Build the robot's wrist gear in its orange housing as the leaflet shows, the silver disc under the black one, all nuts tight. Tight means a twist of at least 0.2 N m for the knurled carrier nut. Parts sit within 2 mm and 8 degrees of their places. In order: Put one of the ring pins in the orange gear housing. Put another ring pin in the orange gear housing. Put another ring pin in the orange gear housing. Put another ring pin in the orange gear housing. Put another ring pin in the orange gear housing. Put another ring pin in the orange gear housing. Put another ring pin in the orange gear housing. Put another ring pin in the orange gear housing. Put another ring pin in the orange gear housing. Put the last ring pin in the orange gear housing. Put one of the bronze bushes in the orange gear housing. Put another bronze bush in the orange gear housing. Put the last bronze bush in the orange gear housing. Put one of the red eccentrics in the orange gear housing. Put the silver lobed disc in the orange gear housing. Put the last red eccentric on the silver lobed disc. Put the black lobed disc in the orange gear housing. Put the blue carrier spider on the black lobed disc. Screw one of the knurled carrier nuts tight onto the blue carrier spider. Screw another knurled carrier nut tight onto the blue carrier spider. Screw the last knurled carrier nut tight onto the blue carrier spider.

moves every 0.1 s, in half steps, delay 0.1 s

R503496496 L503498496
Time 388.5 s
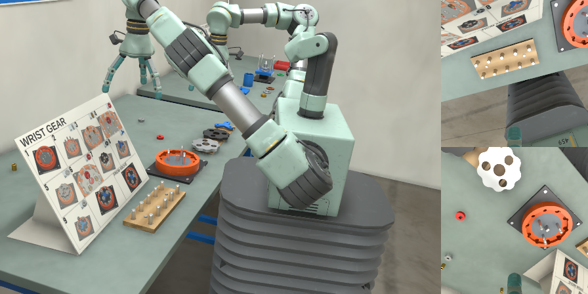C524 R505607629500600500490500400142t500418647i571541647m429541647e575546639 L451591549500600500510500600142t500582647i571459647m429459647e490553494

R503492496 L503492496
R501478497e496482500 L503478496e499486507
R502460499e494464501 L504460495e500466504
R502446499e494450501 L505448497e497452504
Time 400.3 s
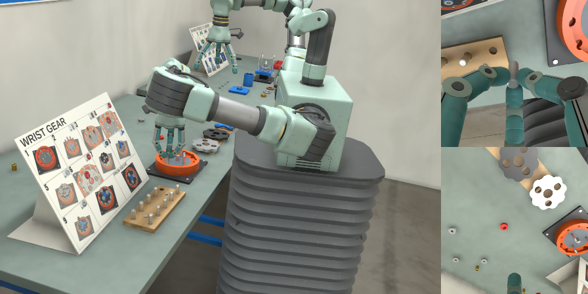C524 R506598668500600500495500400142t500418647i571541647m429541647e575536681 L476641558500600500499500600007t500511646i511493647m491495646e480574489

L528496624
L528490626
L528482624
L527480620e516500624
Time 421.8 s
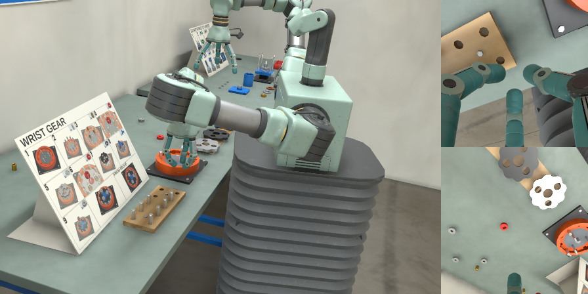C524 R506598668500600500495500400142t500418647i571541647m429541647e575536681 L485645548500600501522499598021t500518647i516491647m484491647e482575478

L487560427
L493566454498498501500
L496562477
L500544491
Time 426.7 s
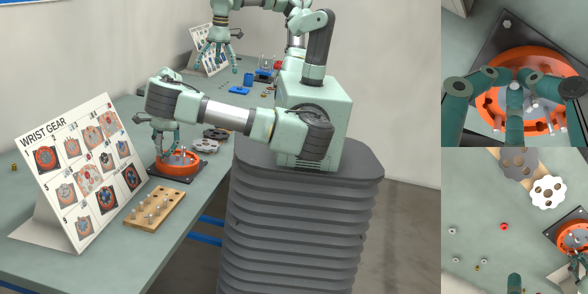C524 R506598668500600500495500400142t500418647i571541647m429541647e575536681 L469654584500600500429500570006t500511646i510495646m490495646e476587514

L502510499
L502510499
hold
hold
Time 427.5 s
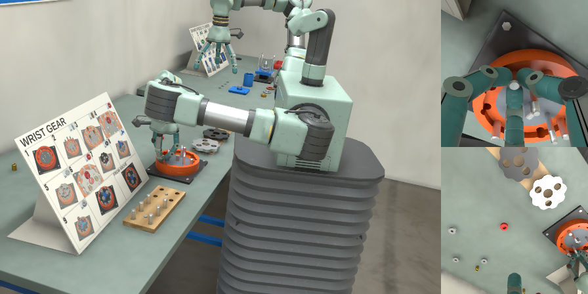C524 R506598668500600500495500400142t500418647i571541647m429541647e575536681 L469657584500600500429500570007t500511646i510494646m490494646e476588514

Lt500502500i502499500m498499500
Lt500503500i503499500m497499500
Lt500504500i503498500m497498500
Lt500505500i503498500m496498500
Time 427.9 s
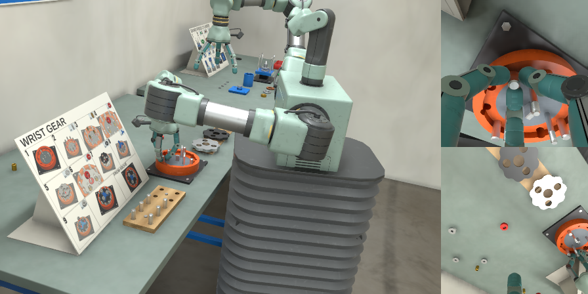C524 R506598668500600500495500400142t500418647i571541647m429541647e575536681 L469657584500600500429500570013t500514646i513493647m487493647e476588514

hold
Li502499500
Li501499500
L503494496
L503476496e501494497
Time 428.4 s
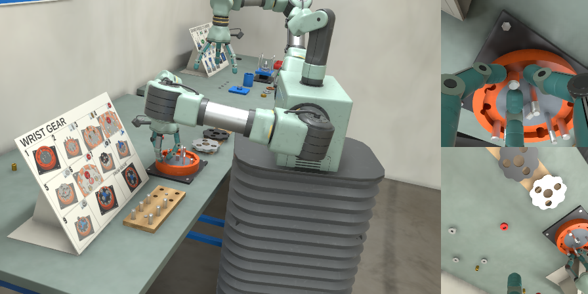C524 R506598668500600500495500400142t500418647i571541647m429541647e575536681 L469657584500600500429500570021t500518646i516491647m484491647e476588514

L503452496
L501430490
L501424481
L501434461
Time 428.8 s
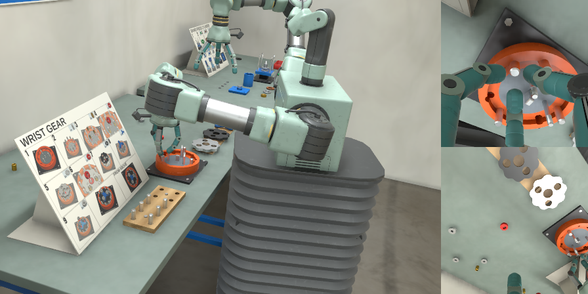C524 R506598668500600500495500400142t500418647i571541647m429541647e575536681 L469649583500600500429500570021t500518646i516491647m484491647e476585514

L500454438500502500500
L499478411
L497494392500504500500
L497504378
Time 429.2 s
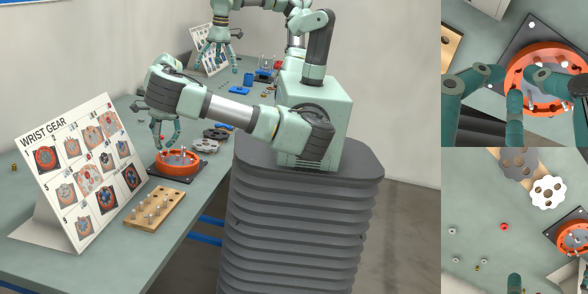C524 R506598668500600500495500400142t500418647i571541647m429541647e575536681 L468642572500600500430500571021t500518646i516491647m484491647e477579504

L497508374500504500500
L496508372
L497508371500504500500
L497508374
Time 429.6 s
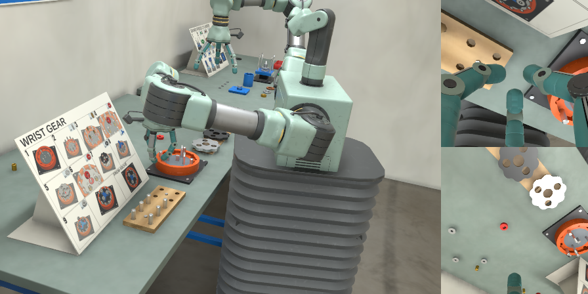C524 R506598668500600500495500400142t500418647i571541647m429541647e575536681 L467643551500600501431499572021t500518646i516491647m484491647e480579484

L498512380498504501500
L497524399
L498538421
L501554449
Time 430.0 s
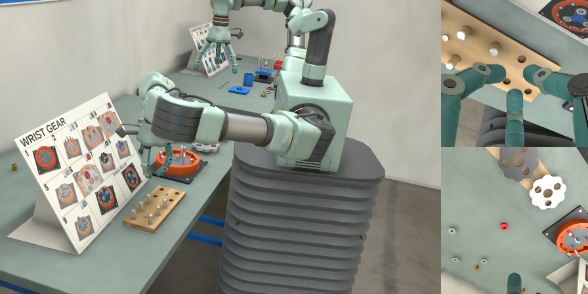C524 R506598668500600500495500400142t500418647i571541647m429541647e576536681 L467646531499600500432499574021t500518646i516491647m484491647e487580465

L501564470
L501562486
L501552493500500500500
L502532499
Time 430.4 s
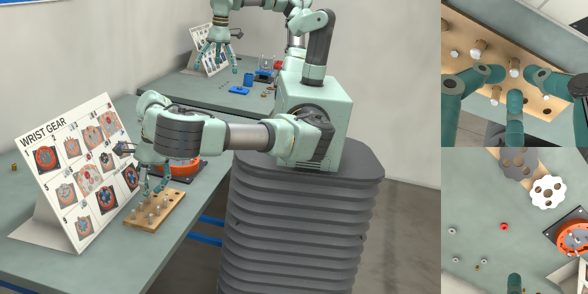C524 R506598668500600500495500400142t500418647i571541647m429541647e575536681 L466657526500600500432500574021t500518646i516491647m484491647e488587460

hold
hold
hold
Lt500496500i496502500m504502500
hold
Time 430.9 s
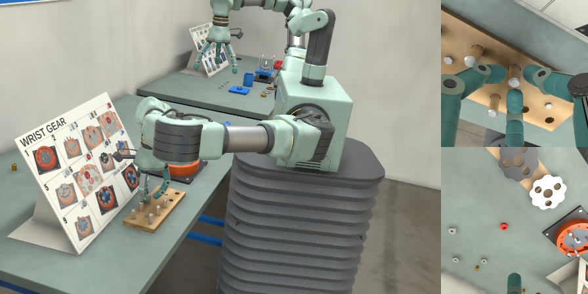C524 R506598668500600500495500400142t500418647i571541647m429541647e575536681 L466660526500600500432500574021t500518646i516491647m484491647e488589460

Lt500496500i496503500m505502500
Lt500496500i495503500m505502500
Lt500496500m505503500
Lt500498500i499500500m505503500
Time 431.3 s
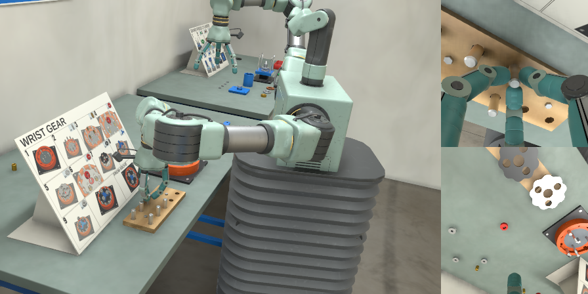C524 R506598668500600500495500400142t500418647i571541647m429541647e575536681 L466660526500600500432500574010t500513647i511493647m489493647e488589460

Lt500497498i495503497m504503497
Lt500493496i489506493m509506493
L504494498t500492496i488507493m510506493
L503474501
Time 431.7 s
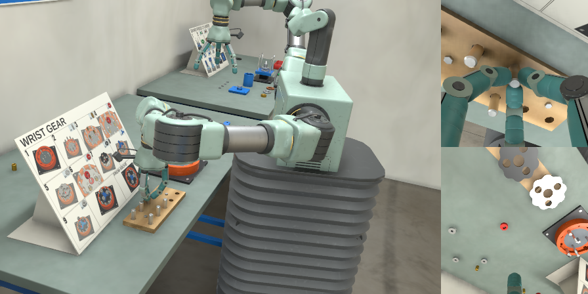C524 R506598668500600500495500400142t500418647i571541647m429541647e575536681 L466660526500600500432500574007t500512646i510494646m491495646e488589460

L506450506
L512430525500502500500
L520428548t500492496
L530436579500504500500
